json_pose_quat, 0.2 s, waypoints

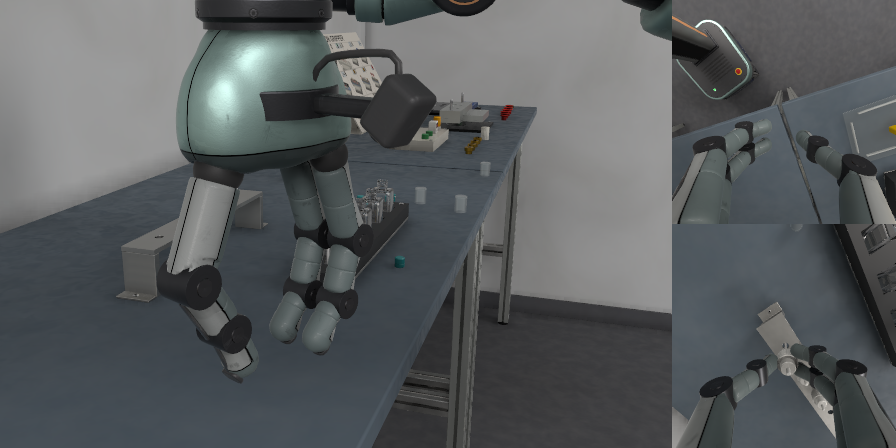R 570 -351 964, 0 -1 -100, -70 71 0, 13, tips 0 -14 145, 12 15 146, -12 17 146. L 421 333 1013, 0 0 -100, 60 80 0, 26, tips 0 22 146, 12 -21 146, -12 -21 147. Base. Camera 374 656 1164, 5 -96 -28, -100 -5 0
{"right": {"position": [0.570, -0.351, 0.964], "rotation": [0.001, 0.380, -0.925, 0.003], "gripper": 0.013, "thumb": [0.000, -0.014, 0.145], "index": [0.012, 0.015, 0.146], "middle": [-0.012, 0.017, 0.146]}, "left": {"position": [0.421, 0.333, 1.013], "rotation": [0.000, 0.317, 0.948, -0.001], "gripper": 0.026, "thumb": [0.000, 0.022, 0.146], "index": [0.012, -0.021, 0.146], "middle": [-0.012, -0.021, 0.147]}, "base": [0.000, 0.000, 0.000]}

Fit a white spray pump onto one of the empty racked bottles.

{"right": {"position": [0.552, -0.356, 0.994], "rotation": [0.002, 0.404, -0.915, 0.003], "gripper": 0.000, "thumb": [0.000, -0.002, 0.140], "index": [0.012, 0.006, 0.142], "middle": [-0.012, 0.006, 0.143]}, "left": {"thumb": [0.000, 0.022, 0.145]}}
